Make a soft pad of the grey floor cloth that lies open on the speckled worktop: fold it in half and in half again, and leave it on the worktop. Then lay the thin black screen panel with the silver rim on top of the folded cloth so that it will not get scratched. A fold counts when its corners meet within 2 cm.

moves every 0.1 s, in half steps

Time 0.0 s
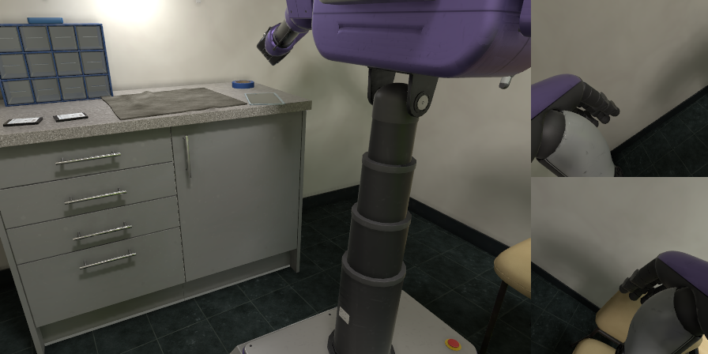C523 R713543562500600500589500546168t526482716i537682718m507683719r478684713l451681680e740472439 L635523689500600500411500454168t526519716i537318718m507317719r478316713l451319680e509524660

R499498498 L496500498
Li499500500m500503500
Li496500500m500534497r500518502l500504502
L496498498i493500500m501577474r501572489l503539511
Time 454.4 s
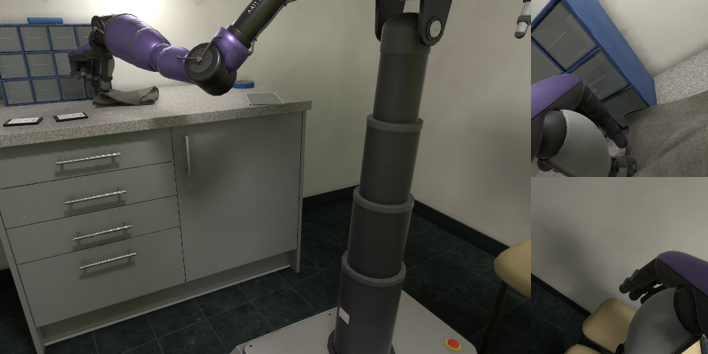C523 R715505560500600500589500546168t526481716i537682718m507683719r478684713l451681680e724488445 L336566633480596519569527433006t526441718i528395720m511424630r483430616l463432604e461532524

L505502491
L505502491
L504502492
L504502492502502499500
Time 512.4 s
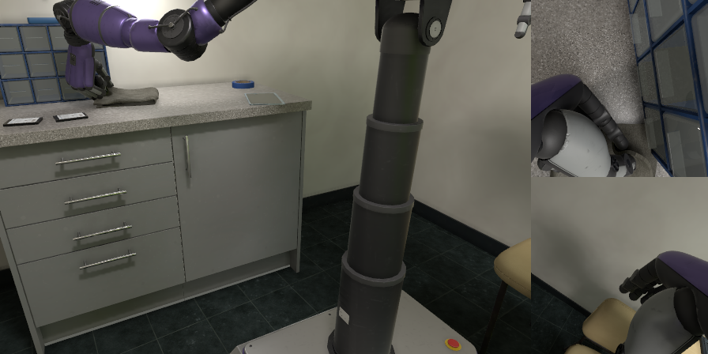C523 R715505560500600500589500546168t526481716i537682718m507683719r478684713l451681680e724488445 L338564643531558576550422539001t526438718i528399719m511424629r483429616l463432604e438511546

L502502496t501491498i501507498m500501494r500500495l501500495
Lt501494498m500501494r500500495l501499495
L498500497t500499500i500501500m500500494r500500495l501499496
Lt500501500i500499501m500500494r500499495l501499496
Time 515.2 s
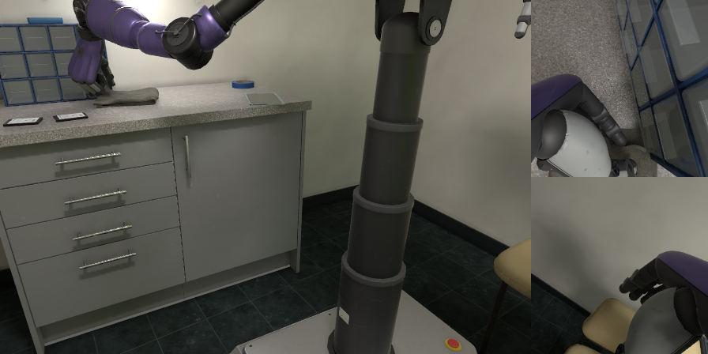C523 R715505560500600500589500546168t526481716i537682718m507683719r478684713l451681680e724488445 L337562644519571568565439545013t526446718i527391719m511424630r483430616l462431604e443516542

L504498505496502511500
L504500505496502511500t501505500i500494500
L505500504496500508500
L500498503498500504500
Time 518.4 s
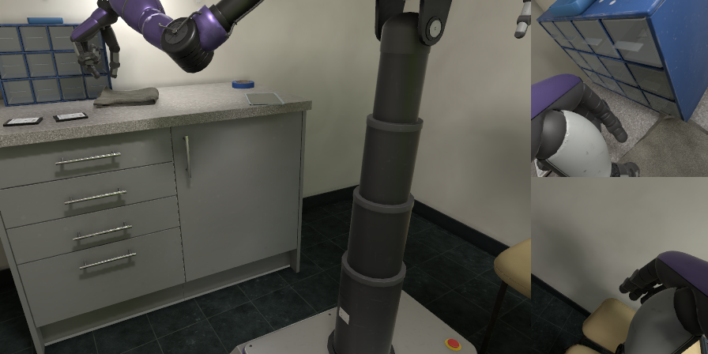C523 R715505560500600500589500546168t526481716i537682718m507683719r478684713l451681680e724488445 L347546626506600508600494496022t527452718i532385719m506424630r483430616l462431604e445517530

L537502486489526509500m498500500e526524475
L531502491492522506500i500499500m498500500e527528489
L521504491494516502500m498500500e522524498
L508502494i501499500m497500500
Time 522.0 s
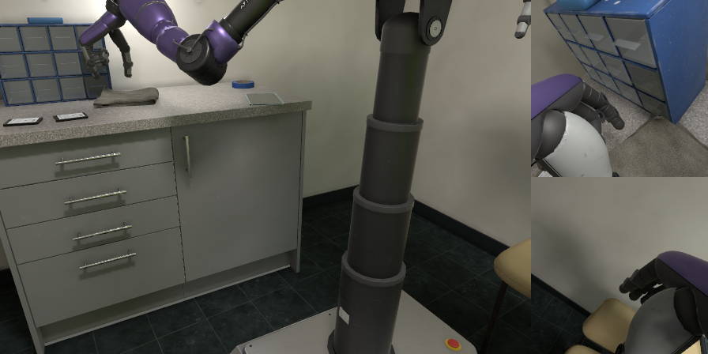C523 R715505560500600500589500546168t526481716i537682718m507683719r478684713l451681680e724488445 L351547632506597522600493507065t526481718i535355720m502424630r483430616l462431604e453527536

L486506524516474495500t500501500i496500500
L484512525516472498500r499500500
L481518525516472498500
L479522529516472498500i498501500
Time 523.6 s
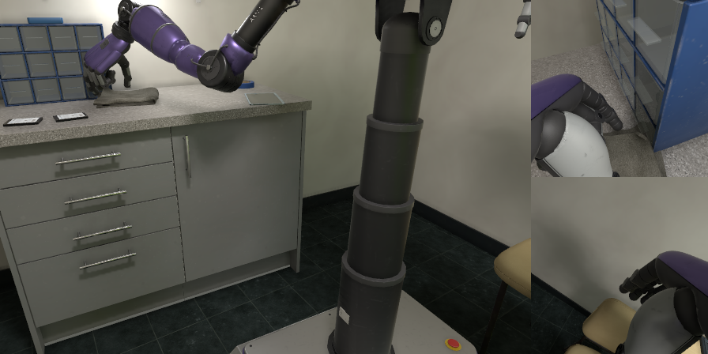C523 R715505560500600500589500546168t526481716i537682718m507683719r478684713l451681680e724488445 L343563646495588547587481545066t526482718i531354720m503424630r482430616l462431604e464537557

Li498501500
hold
L499500498i498501500
Li498501500
Li498501500
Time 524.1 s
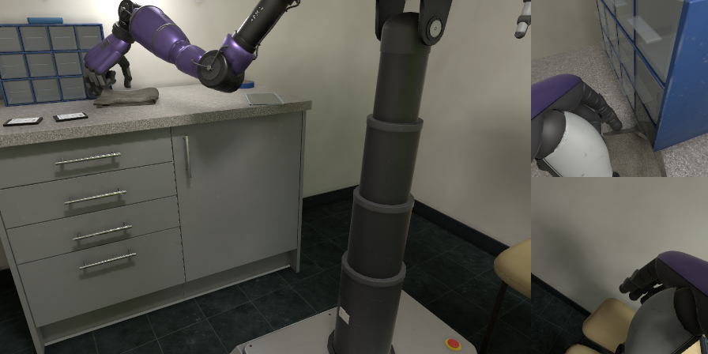C523 R715505560500600500589500546168t526481716i537682718m507683719r478684713l451681680e724488445 L343563647494588547587482545066t526482718i529354720m503424629r482430616l462431604e465537556

Li498501500
L499502498
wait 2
L497500500
hold
L498500501t500509500i498492500
L501500502t500518500i498484500
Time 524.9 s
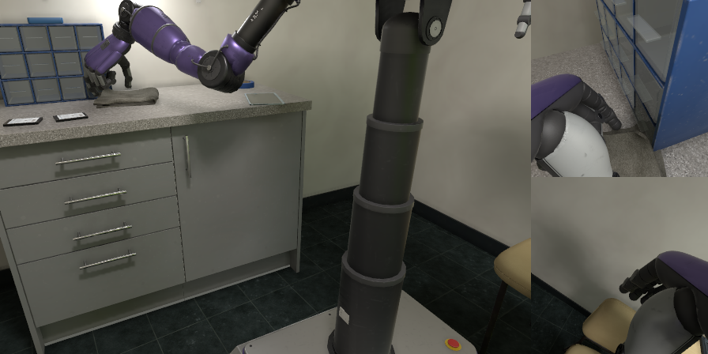C523 R715505560500600500589500546168t526481716i537682718m507683719r478684713l451681680e724488445 L343563647494588547587482545074t526486718i528348720m503424629r482430616l462431604e465538556

L504500505498500501500t500518500i498483500
L506502505498500504500m500500501
L506502505498500504500
L504502505498500504500m501500500
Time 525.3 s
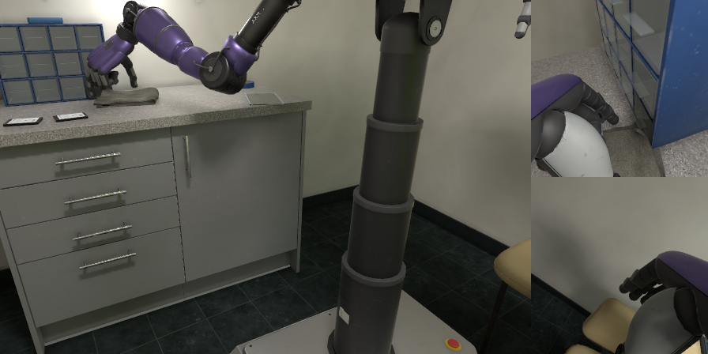C523 R715505560500600500589500546168t526481716i537682718m507683719r478684713l451681680e724488445 L345564648492589545588484546096t526501718i527335720m504424630r482430616l462431604e466539556

L503502508498500504500
L505504506497500502500
L505504506497500502500
L505502506500502503500
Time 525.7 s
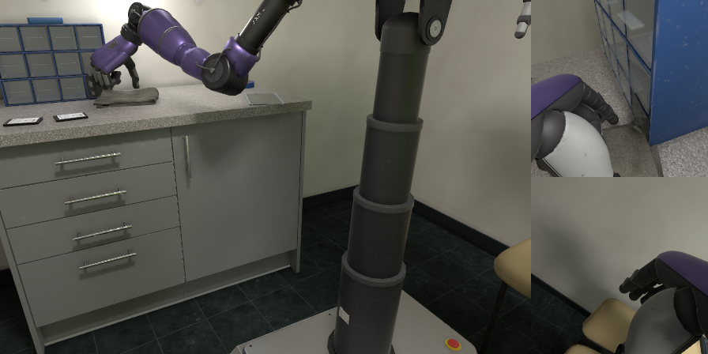C523 R715505560500600500589500546168t526481716i537682718m507683719r478684713l451681680e724488445 L346564649489589543588488546096t526501718i526334720m504424630r482430616l462431604e467540557

L505502506500502503500m501500500
L506502505498500504500
L506504505498500504500
L505504506498500504500
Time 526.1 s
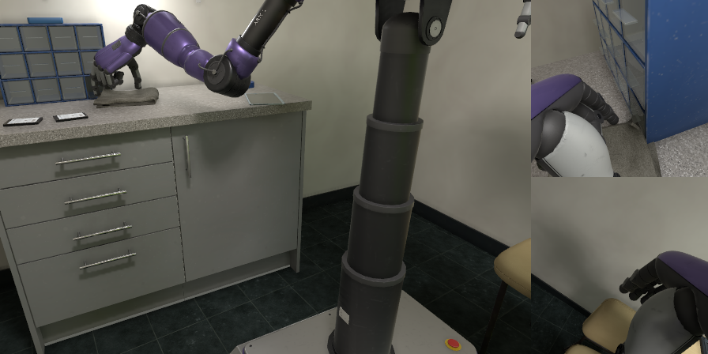C523 R715505560500600500589500546168t526481716i537682718m507683719r478684713l451681680e724488445 L348565651486590542588492546096t526501718i526334720m505424630r482430616l462431604e469541556

L504504505
L505504504m501499500
L507502502
L506500501m501500501
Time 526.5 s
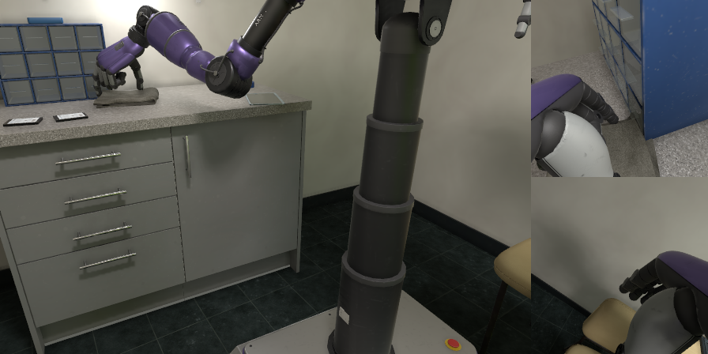C523 R715505560500600500589500546168t526481716i537682718m507683719r478684713l451681680e724488445 L349565652485590542589493546096t526501718i526334720m506424630r482430616l462431604e471542557

Lm501500501
Lm502500500
L497502500r501500500
Lm502500500
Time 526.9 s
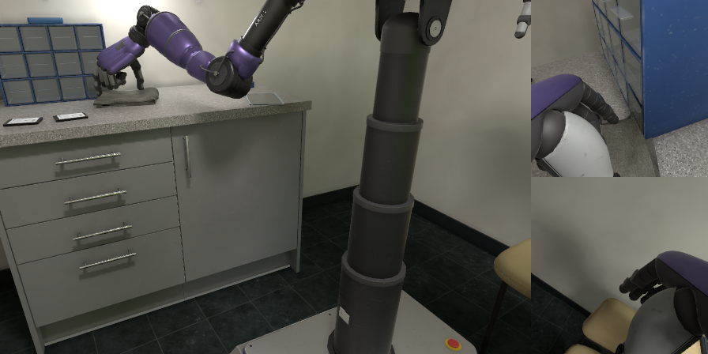C523 R714505560500600500589500546168t526481716i537682718m507683719r478684713l451681680e724488445 L350565652486590542589493546096t526501718i526335720m509424630r483430616l462431604e471542557

hold
Li500499500m501500500
L496498498500500497500t500499500m501500500r500500499
L495496496504500495500t500495501i500504501m501500498r500499497l501500499
L492494496505500491500t500496500i500503500m501500500r500500499l501501500
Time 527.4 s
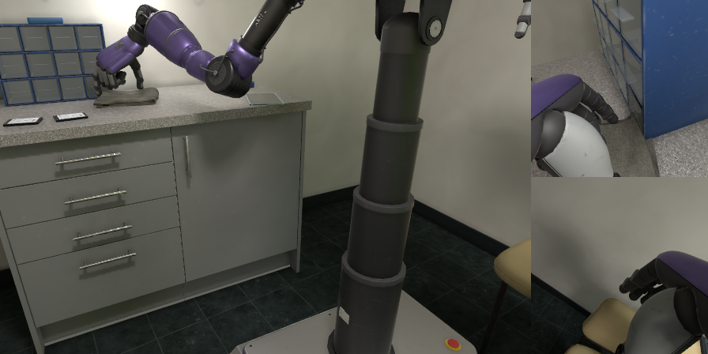C523 R715505560500600500589500546168t526481716i537682718m507683719r478684713l451681680e724488445 L349565652487589543588491546095t526500718i526334720m510424630r483430615l463431604e470542557

L489494496505498491500t500496500i500503500r500500501
L489492496505498491500i500506499
L491494495504500489500t500497500i500503500
L491494495503500490500t500497500i500503500
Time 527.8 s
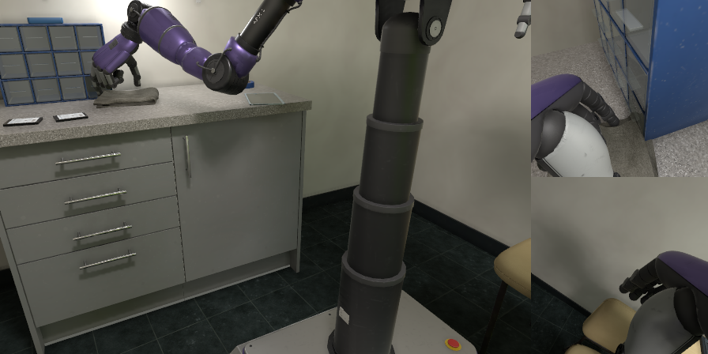C523 R715505560500600500589500546168t526481716i537682718m507683719r478684713l451681680e724488445 L348563651493588547587482546088t526496718i526341720m511424630r483430616l463432604e467539559

L488496494504498492500t500497500i500504500
L488496494504498492500t500497500i500506500
L489496496505498491500t500496500i500503500
L491494495505498491500i500503500
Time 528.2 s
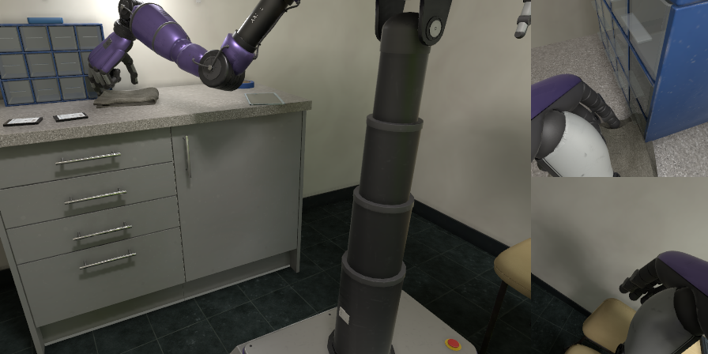C523 R715505560500600500589500546168t526481716i537682718m507683719r478684713l451681680e724488445 L347562651499587550585474546082t526492718i526346720m511424630r483430616l463432604e464537561

L489496493504500492500t500496500i500504500
L488496494504500492500t500497500i500503500
L489498496504498492500t500496500i500504500e495494504
L489498496504498492500t500491500i500503500e495496504
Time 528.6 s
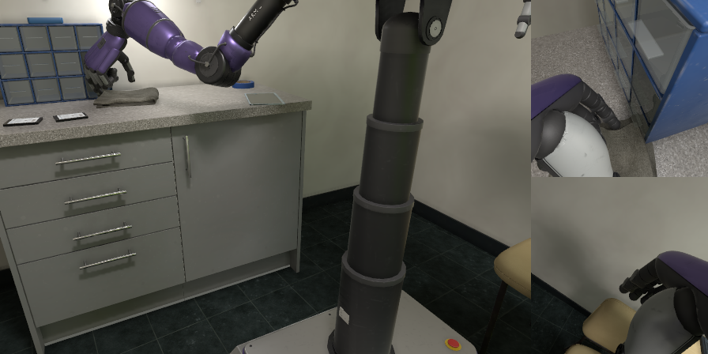C523 R715505560500600500589500546168t526481716i537682718m507683719r478684713l451681680e724488445 L345561650506584554582465545075t527488718i526349720m511424630r483430616l463432604e461534562

L489496493504498492500t500496500i500504500
L489498493505498491500t500497500i500504500
L491498495505500491500t500497500
L489500493504500492500i500504500
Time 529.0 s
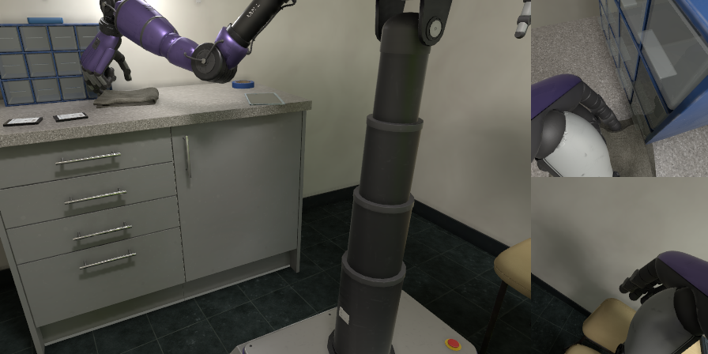C523 R715505560500600500589500546168t526481716i537682718m507683719r478684713l451681680e724488445 L344560649512581557579457544067t527482718i526354720m511424630r483430616l463432604e458532563

L488498494504498492500t500496500i500505500e492494493
L489498493504498492500t500501500i500502500e491492485
L491500495504498492500t500497500i500503500m500500499r500500499l500499499e491494485
L491500495505498491500i500504500m500500501r499500500l500499500e491494485
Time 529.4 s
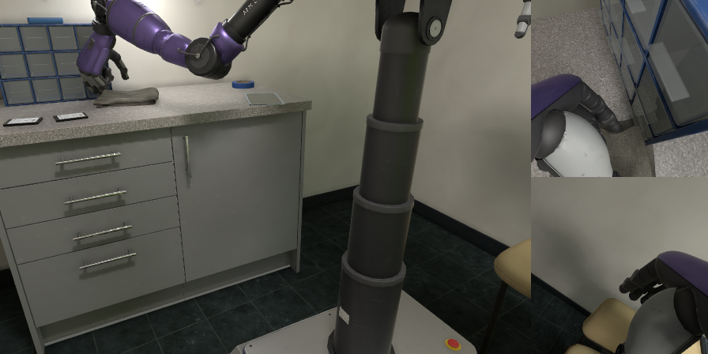C523 R715505560500600500589500546168t526481716i537682718m507683719r478684713l451681680e724488445 L343560648517578560575450543062t527479718i526358720m511424630r483430616l463432604e454528561

L491500495505500491500t500489500i500506500m500500501e492494486
L489500493507500492500t500489500i500510500l500500501e493494485
L489500493507498492500t500490500i500506500e493494485
L489500493504498492500t500497500i500506500m500500499r501500500e493494485
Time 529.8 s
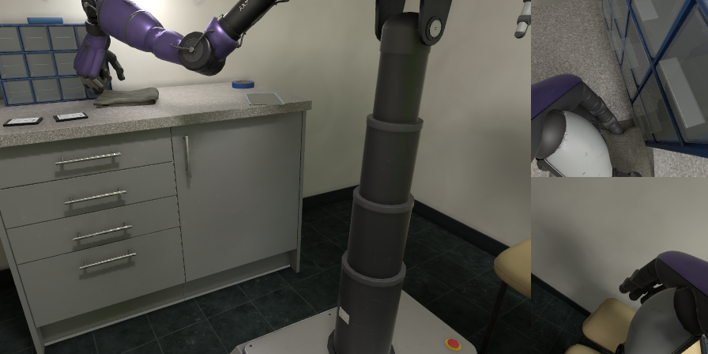C523 R715505560500600500589500546168t526481716i537682718m507683719r478684713l451681680e724488445 L342560648522573564571443541046t527467718i527368720m511424631r482430616l462431604e450524557

L491502495504498492500t500497500i500506500e493494488
L491504495505498491500t500497500i500506500e495496486
L489502493507500492500t499495500i499506500e495496486
L488502491507500492500t499494500i499506500e495496484
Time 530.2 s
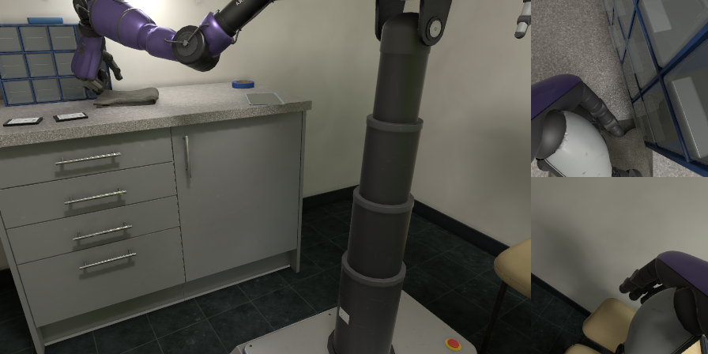C523 R715505560500600500589500546168t526481716i537682718m507683719r478684713l451681680e724488445 L341560647526570567567437539040t527464718i527373720m511424630r483430616l462431604e446520555

L489502493505498491500t500497499i500504499e495494484
L492504493504498492500t501492499i501508499m500500498r500500497l501500498e496496485
L491502495505498494500t500496499i500503499m500500501r499500500l501500500e497498487
L491504495505498491500t500494499i500505499m500500499r500500498l501500498e497496487
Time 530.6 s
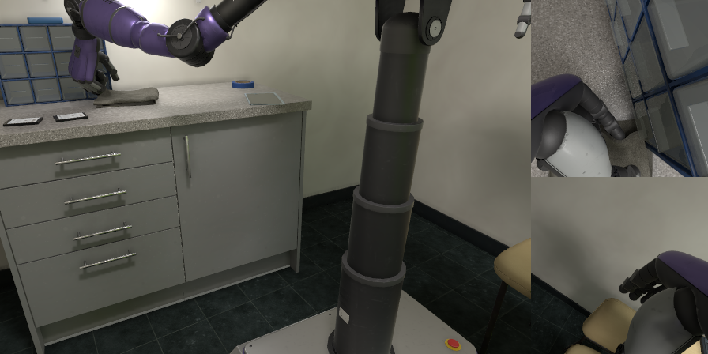C523 R715505560500600500589500546168t526481716i537682718m507683719r478684713l451681680e724488445 L340560646531564571562430536028t526456717i527380719m511424628r483430614l463431603e442516552

L489504493505498491500t500498500i499502500m500499502r500500501l500500501e497496487
L489504493504498492500t500498501e500500490
L489504493504498492500t500498501i499503501
L491504495505498494500t500497500i500504500
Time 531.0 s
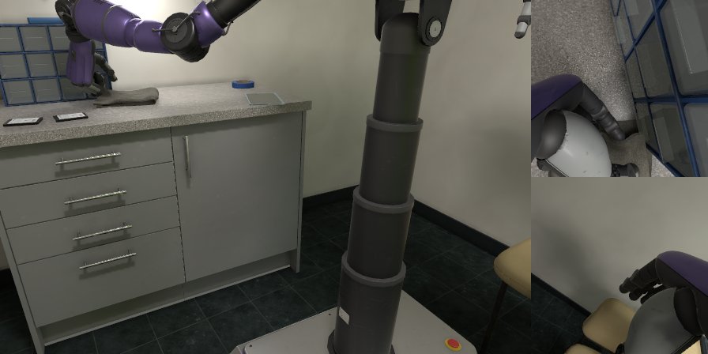C523 R714505560500600500589500546168t526481716i537682718m507683719r478684713l451681680e724488445 L338561646534558574556424534025t526453718i526382719m511424630r483430615l462431604e439512551

L491506495505498494500t500496500i500505500e503502490
L494506495504498495500t500496500i500506500e501502484
L495502496500500497500e504506482
L498502497t500499500i500502500e507512482
